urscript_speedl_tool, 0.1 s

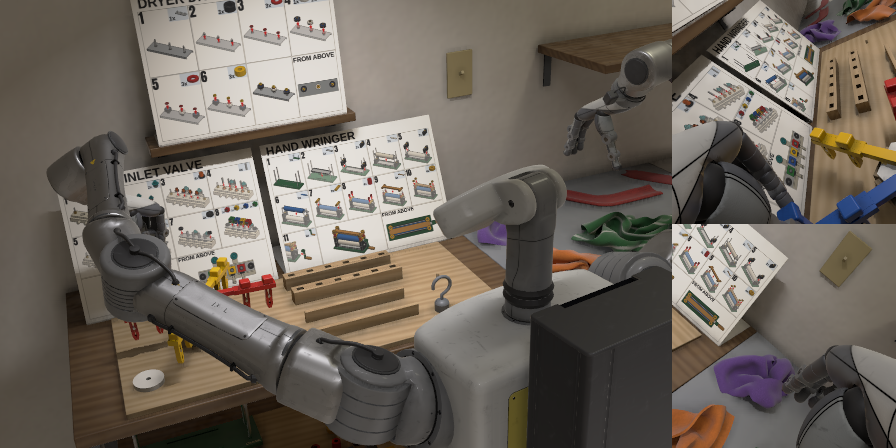R 485 576 1475, 0 100 0, -46 0 89, 104, tips 9 -10 133, 25 112 135, 7 113 135, -11 113 131. L -416 661 1341, 4 100 -1, -64 2 -77, 3, tips 16 -37 134, 17 -64 135, 7 -48 68, -11 -47 60. Base. Camera 826, -3 42 91, 100 8 0

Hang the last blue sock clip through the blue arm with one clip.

speedl(in_tool([0.000, 0.000, 0.000, 0.00, 0.00, 0.00]), a=5) # right
rq_move(0) # right
set_thumb([0.000, 0.000, 0.000]) # right
set_index([0.000, 0.000, 0.000]) # right
set_middle([0.000, 0.000, 0.000]) # right
set_ring([0.000, 0.000, 0.000]) # right
speedl(in_tool([-0.003, -0.004, 0.064, 0.00, 0.00, 0.00]), a=5) # left
rq_move(255) # left
set_thumb([0.000, 0.000, 0.000]) # left
set_index([0.000, 0.000, 0.000]) # left
set_middle([0.000, 0.000, 0.000]) # left
set_ring([0.000, 0.000, 0.000]) # left
set_base([0.000, 0.000, 0.00])
